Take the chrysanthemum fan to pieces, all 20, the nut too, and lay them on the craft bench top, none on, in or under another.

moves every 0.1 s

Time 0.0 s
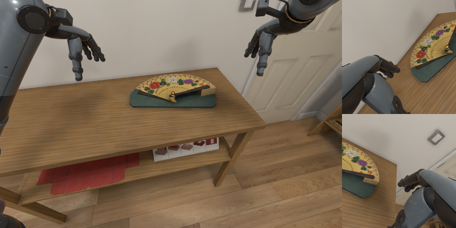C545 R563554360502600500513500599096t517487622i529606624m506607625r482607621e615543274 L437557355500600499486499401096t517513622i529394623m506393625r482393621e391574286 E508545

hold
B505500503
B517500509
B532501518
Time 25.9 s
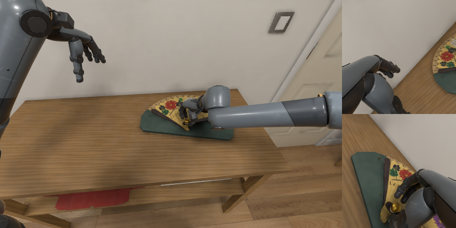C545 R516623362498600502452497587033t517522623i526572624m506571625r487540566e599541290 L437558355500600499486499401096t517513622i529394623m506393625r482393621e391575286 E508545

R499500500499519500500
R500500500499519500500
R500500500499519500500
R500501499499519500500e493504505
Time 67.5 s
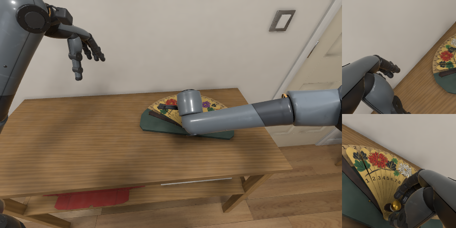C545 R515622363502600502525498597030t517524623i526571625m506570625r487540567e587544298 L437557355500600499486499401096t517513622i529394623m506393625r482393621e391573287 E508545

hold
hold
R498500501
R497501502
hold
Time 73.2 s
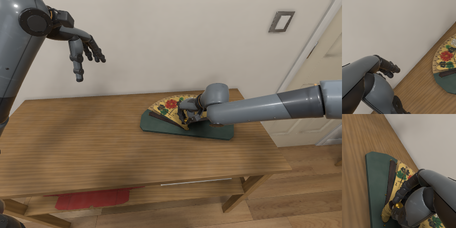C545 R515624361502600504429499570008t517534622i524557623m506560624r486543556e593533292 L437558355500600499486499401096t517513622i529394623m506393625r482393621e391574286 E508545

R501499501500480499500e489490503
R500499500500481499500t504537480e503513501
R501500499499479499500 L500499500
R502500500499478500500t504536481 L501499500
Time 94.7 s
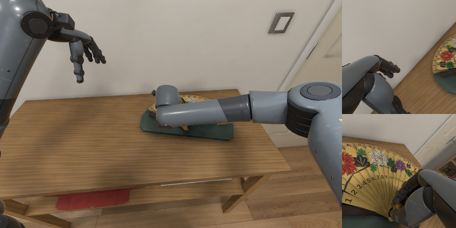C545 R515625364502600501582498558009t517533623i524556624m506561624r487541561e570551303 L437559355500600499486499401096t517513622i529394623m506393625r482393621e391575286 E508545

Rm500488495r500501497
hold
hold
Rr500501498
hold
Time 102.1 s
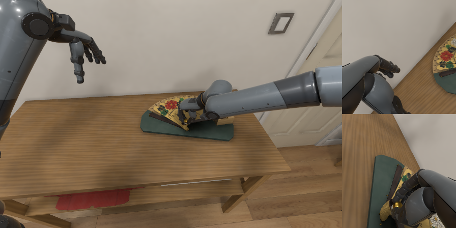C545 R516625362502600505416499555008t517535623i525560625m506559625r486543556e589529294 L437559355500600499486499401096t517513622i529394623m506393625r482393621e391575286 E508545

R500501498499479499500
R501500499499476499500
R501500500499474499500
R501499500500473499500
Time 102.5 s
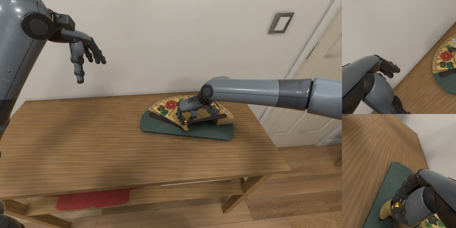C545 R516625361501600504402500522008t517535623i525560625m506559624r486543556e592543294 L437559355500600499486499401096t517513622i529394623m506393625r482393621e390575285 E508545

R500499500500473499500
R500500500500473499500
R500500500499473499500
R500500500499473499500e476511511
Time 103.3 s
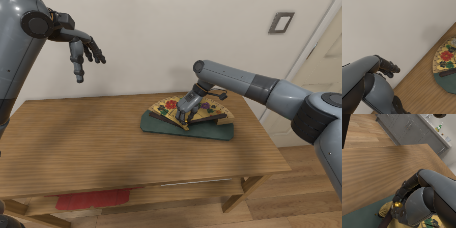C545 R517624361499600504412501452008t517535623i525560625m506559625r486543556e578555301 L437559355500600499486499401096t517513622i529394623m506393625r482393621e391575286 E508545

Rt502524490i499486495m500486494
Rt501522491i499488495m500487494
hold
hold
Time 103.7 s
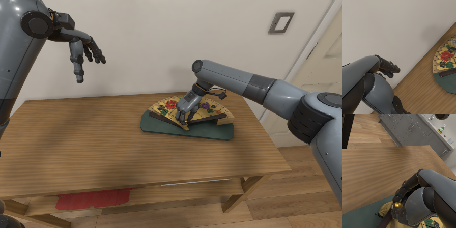C545 R517624361499600504413501451009t516535623i525560624m506560625r486543556e576556302 L437559355500600499486499401096t517513622i529394623m506393625r482393621e391575286 E508545

hold
hold
R500499500
R500498500
hold
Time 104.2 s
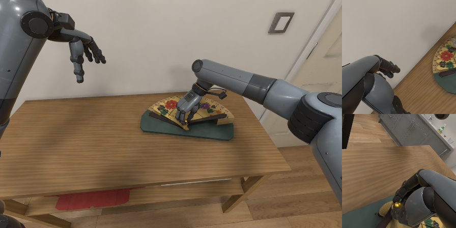C545 R517624361499600504413501451009t516535623i525559624m506560625r486543556e576556302 L437559355500600499486499401096t517513622i529394623m506393625r482393621e391575286 E508545

R501498500
hold
R500499500
hold
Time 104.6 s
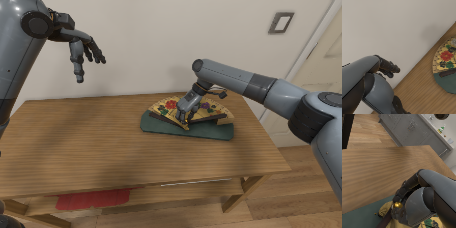C545 R517624361499600504413502451009t516535623i525559624m506560625r486543556e576555302 L437559355500600499486499401096t517513622i529394623m506393625r482393621e391575286 E508545

hold
hold
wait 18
Rt503523491
hold
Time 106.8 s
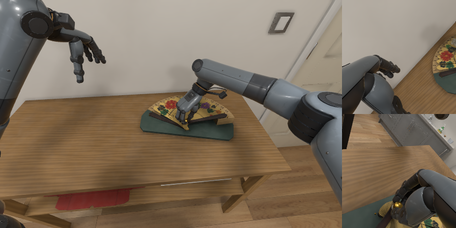C545 R517624361499600504413502451009t516535623i525559624m506560625r486543556e576555302 L437559355500600499486499401096t517513622i529394623m506393625r482393621e391575286 E508545

hold
hold
hold
hold
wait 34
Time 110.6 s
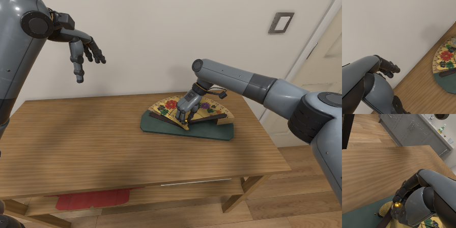C545 R517624361500600504413502451009t517534623i525559624m506559625r486543556e576555302 L437559355500600499486499401096t517513622i529394623m506393625r482393621e391575286 E508545

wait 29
Rt503522492m500486493
hold
hold
hold
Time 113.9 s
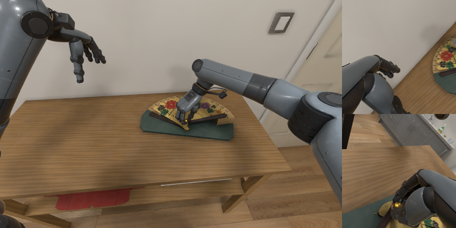C545 R517624361500600504413502451009t517534623i525559624m506559624r486543556e576555302 L437559355500600499486499401096t517513622i529394623m506393625r482393621e391575286 E508545

hold
hold
hold
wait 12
R500499499
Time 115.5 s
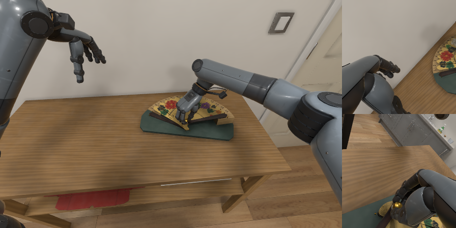C545 R517624361500600504413502451009t517534623i525559624m506559624r486543556e576555302 L437559355500600499486499401096t517513622i529394623m506393625r482393621e391575286 E508545

R500500498
R500500498
R500501499
R500502499
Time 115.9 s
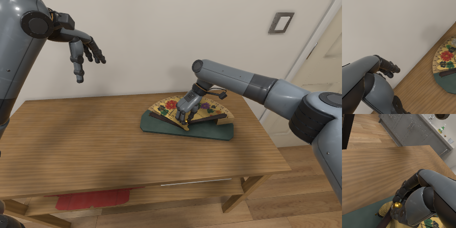C545 R517624361500600504413502451009t517534623i525559624m506559624r486543556e576556302 L437559355500600499486499401096t517513622i529394623m506393625r482393621e391575286 E508545

hold
hold
R500500500t502523491m500487494
hold
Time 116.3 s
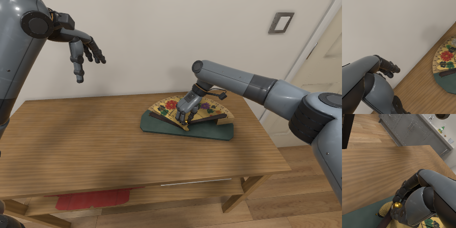C545 R517625361500600504413502451009t517534623i525559624m506559624r486543556e577556301 L437559355500600499486499401096t517513622i529394623m506393625r482393621e391575286 E508545

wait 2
Rt501518494i499491497m500490495
Rt500506498i500497499m500497498
Rt500499500i500501500m500501500
Rt500499500i500501500m500501500
Rt500499500i500502500m500502500
Rt500498500i500502500m500502500
Rt500495500i501506500m500506500r500499502
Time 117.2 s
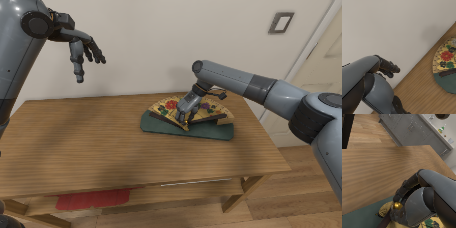C545 R517625361500600504413502451015t517531624i525562624m506562624r486543556e576556302 L437559355500600499486499401096t517513622i529394623m506393625r482393621e391575286 E508545

Rt500490500i501510500m500511500r500499505
Rt500493500i501508500m500509500r500499505
Ri500504500m500504500r500499505
Rr500499505
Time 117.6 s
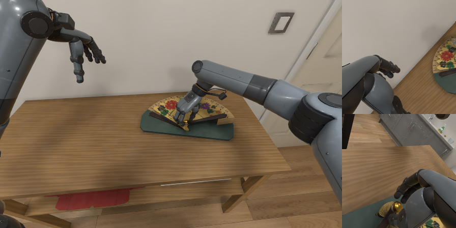C545 R517625361500600504413502451032t517523624i526571624m506571624r487541562e576556302 L437559355500600499486499401096t517513622i529394623m506393625r482393621e391575286 E508545

Rr500499505
hold
R501499500
R500497501500501500500
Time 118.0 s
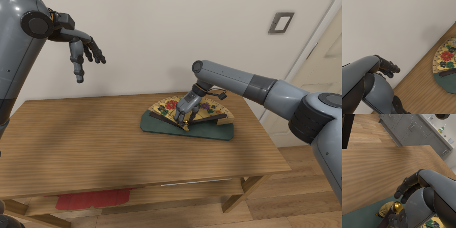C545 R517625361500600504413502451032t517522624i526571624m506571624r487540566e577556301 L437559355500600499486499401096t517513622i529394623m506393625r482393621e391575286 E508545

R499497501500507500500e507494498
R499499500501515500500
R500500499501523500500
R501499499500530501500
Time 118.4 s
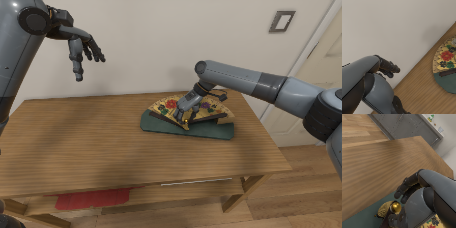C545 R517623361501600505404502470032t517522624i526571624m506571624r487540567e583552299 L437558355500600499486499401096t517513622i529394623m506393625r482393621e391574286 E508545

R501500499500533502500e527484487
R500500499501533502500
R499499500501533501500
R498500500500532501500
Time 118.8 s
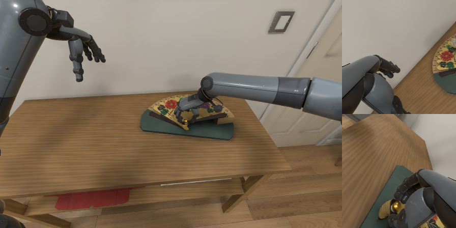C545 R516623361502600505402501520032t517522624i526571624m506571624r487540567e592544295 L437558355500600499486499401096t517513622i529394623m506393625r482393621e391574286 E508545

R499500499500528501500e499465496
R499500499501522501500
R500499500501520500500e488468500
R500500499500519500500e493482499
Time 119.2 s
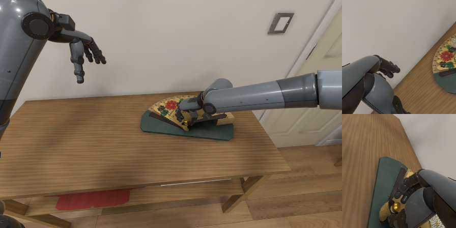C545 R515624361503600504416500554032t517522624i526571624m506571624r487540567e590531294 L437559355500600499486499401096t517513622i529394623m506393625r482393621e391575286 E508545

R499500499500519501500e507504497
R499501499500520501500
R501500501501522501500
R501500501501527501500
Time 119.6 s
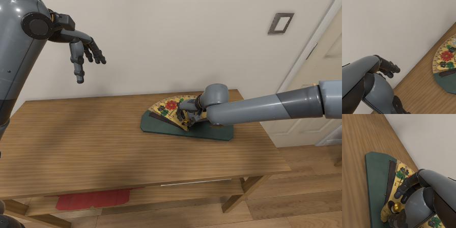C545 R515624361503600503436499577032t517522624i526571624m506571624r487540567e594536292 L437559355500600499486499401096t517513622i529394623m506393625r482393621e391575285 E508545

R500500501501532501500
R498499501501533501500e497516504
R498499500501533501500
R499500501501533501500
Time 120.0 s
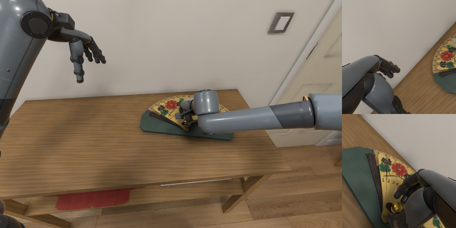C545 R515624362503600503480498598032t517522624i526571624m506571624r487540567e594543293 L437559355500600499486499401096t517513622i529394623m506393625r482393621e391575286 E508545

R499500501500533501500e482507511
R499501500500533501500
R499500500500533500500
R499501500500533500500e474506512
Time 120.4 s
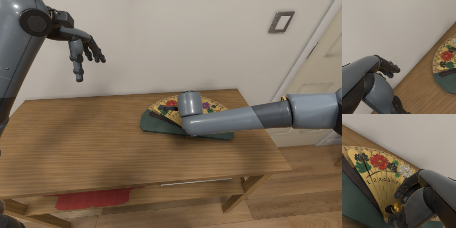C545 R514623363502600502530497595032t517522624i526571624m506571624r487540567e586547298 L437558355500600499486499401096t517513622i529394623m506393625r482393621e391574286 E508545

R500501500500533500500 Le500499498
R500501500499534500500
R499500500500532501500
R499502499500525500500
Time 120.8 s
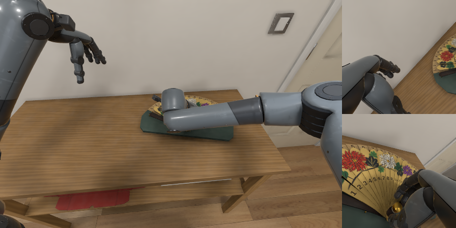C545 R515625364501600501572498570032t517522624i526571624m506571624r487540567e575551302 L437559355500600499486499401096t517513622i529394623m506393625r482393621e391575286 E508545

R500500500500517500500
R500500500499508500500
R501500500
hold
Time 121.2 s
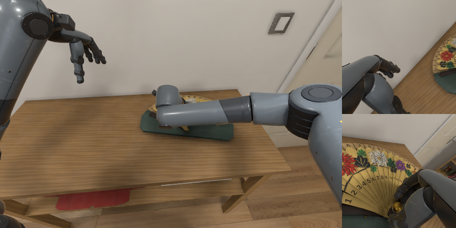C545 R515625364501600501582499558032t517522624i526571624m506571624r487540567e571552303 L437559355500600499486499401096t517513622i529394623m506393625r482393621e391575285 E508545

hold
R499500499t502511500i499493500m500491500
Rt502514500
Rt502512500i499493500
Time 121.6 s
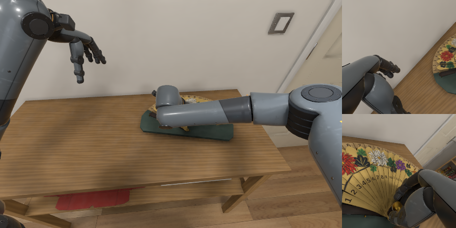C545 R515625364502600501581498558018t518531624i525566624m506564625r487540567e571552303 L437559355500600499486499401096t517513622i529394623m506393625r482393621e391575285 E508545

Rm500497500
Rt501506500m500497500
Rt501510498i500498500m500495499
Rt502512497i500497500m500494498
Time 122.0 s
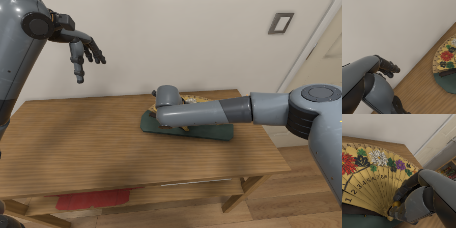C545 R515625364502600501581498558012t519535625i525564625m506563625r487540567e571552303 L437559355500600499486499401096t517513622i529394623m506393625r482393621e391575286 E508545

Rt502514496i500496500m500493498
Rt502514495i500495499m500493497
Rt502512496i499494498m500492496
hold
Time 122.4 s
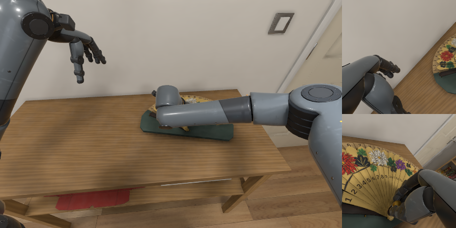C545 R515625364502600500581498558010t520536624i525564625m506562625r487540567e571552303 L437559355500600499486499401096t517513622i529394623m506393625r482393621e391575286 E508545

hold
hold
R499500500500494500500
R499500499500487500500
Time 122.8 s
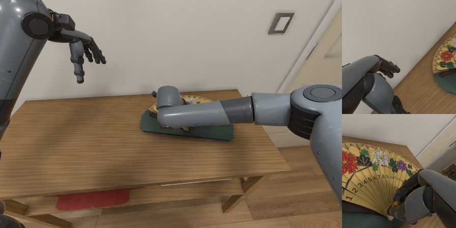C545 R515625364502600501577498563010t521536624i525564625m506561624r487540567e572552303 L437559355500600499486499401096t517513622i529394623m506393625r482393621e391575285 E508545

R500499499500480499500
R501499499500475499500
R501500499500472500500
R501500499500471500500e523490491
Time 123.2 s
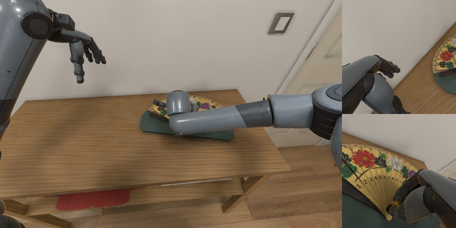C545 R514625363502600501548498588010t521537624i525564625m506561624r487540567e580550301 L437559355500600499486499401096t517513622i529394623m506393625r482393621e391575286 E508545

R501500499500472500500
R501500499500472499500
R501500499500472499500
R501500499499472500500e518492490
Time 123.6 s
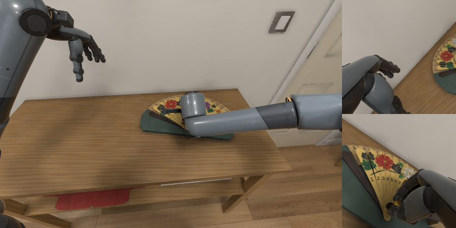C545 R514624362503600502507497600009t521537624i525564625m506561624r487540567e589546296 L437558355500600499486499401096t517513622i529394623m506393625r482393621e391574286 E508545

R501500500499472500500
R501500500500471500500
R501500500500472500500
R501500500500472500500e507488494
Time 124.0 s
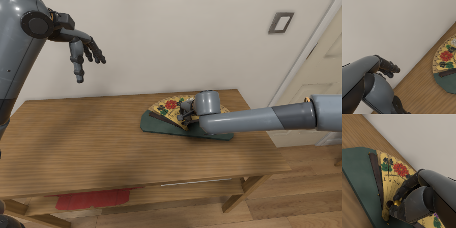C545 R515624362503600503465498594009t521537624i525564625m506561624r487540567e596543293 L437559355500600499486499401096t517513622i529394623m506393625r482393621e391575286 E508545

R501500500499472499500
R501500500499472499500
R501500500499474500500
R501500500500475500500
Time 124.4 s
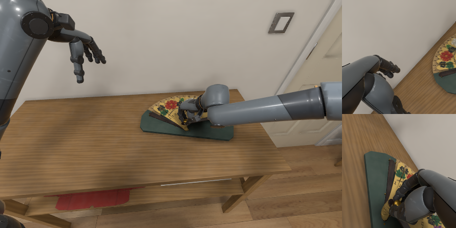C545 R515624361502600503430499571009t521537624i525564625m506561624r487540567e595535292 L437559355500600499486499401096t517513622i529394623m506393625r482393621e391575286 E508545

R502500501500477499500e485480504
R501500501500480499500e496501503
R500500500500480499500
R502500500500477499500
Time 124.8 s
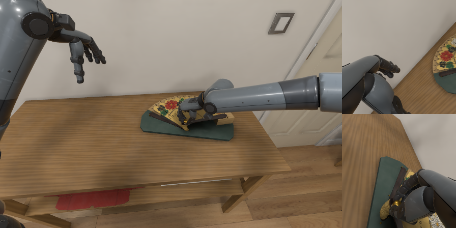C545 R516625361502600505411500546009t522537624i525564625m506561624r487540567e592534293 L437559355500600499486499401096t517513622i529394623m506393625r482393621e391575286 E508545

R502500500499473499500
R501500500499471499500
R500500500500471499500
R500500500500471499500
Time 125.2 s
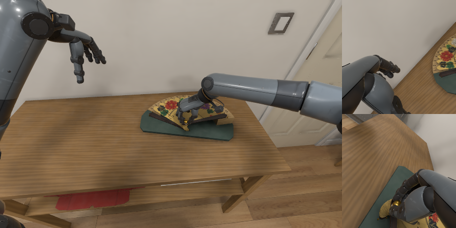C545 R517625361501600505400501505009t522537624i525564625m506561624r487540567e592548295 L437559355500600499486499401096t517513622i529394623m506393625r482393621e391575285 E508545

R500500501500471499500
R500500501500471499500e475512512
R499500501500472499500
R499500501500476499500
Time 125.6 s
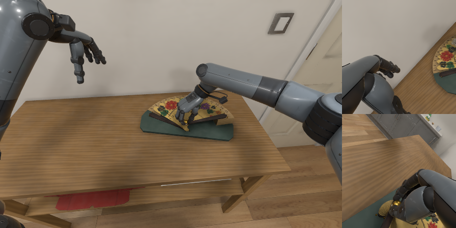C545 R517625361500600505407501463009t522537624i525564625m506561624r487540567e582555299 L437559355500600499486499401096t517513622i529394623m506393625r482393621e391575285 E508545

R500500500499482499500
R501500500500489499500
hold
hold
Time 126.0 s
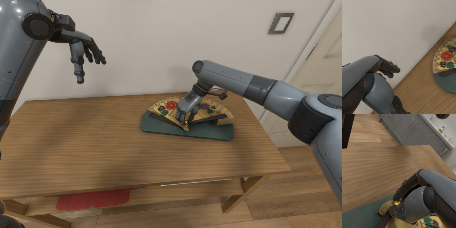C545 R518625361500600505413502451009t522537624i525564625m506561624r487540567e577556301 L437559355500600499486499401096t517513622i529394623m506393625r482393621e391575285 E508545

R500500500500500500500
hold
Rt499500500i500499500m500500501
Rt499500500i500499500m500500501
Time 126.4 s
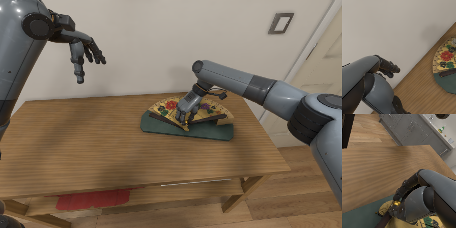C545 R518625362500600505413502451011t521536624i525564625m506562625r487540567e576556301 L437559355500600499486499401096t517513622i529394623m506393625r482393621e391575285 E508545

Rt500499500i500501500m500501500
R499499499i500501500m500501499
R498499498500503500500t500499500i500502500m500502499
R498499499500509500500t500498500i500503500m500503500
